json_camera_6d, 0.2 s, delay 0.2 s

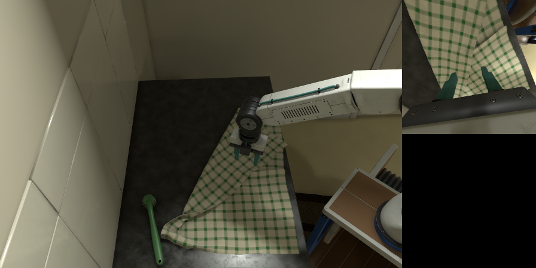R 155 84 1176, 3 63 77, 93 27 -25, 56. Camera 1096, -3 -63 -77
{"arm": {"position": [0.155, 0.084, 1.176], "rotation": [0.365, -0.728, 0.580, 0.931, 0.265, -0.252], "gripper": 0.056}}

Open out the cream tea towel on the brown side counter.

{"arm": {"position": [0.196, 0.057, 1.207], "rotation": [0.603, -0.633, 0.486, 0.797, 0.450, -0.402], "gripper": 0.056}}
